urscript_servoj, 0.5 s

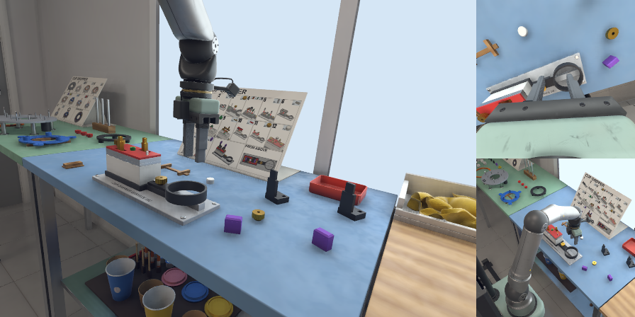R joints -1 21 14 107 -6 54 34, 505 109 108, -1 0 -100, -27 -96 0, 44. Torso joints 476. Base. Camera 114 -286 246, 79 56 -25, 59 -80 8
servoj([-0.0253, 0.3670, 0.2500, 1.8599, -0.1081, 0.9339, 0.6003])
rq_move(154)
set_torso([0.476])
set_base([0.000, 0.000, 0.0000])

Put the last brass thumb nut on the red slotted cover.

servoj([0.1882, 0.4516, 0.2308, 1.8759, -0.1383, 0.8328, 0.3184])
set_base([0.000, 0.000, -0.0001])
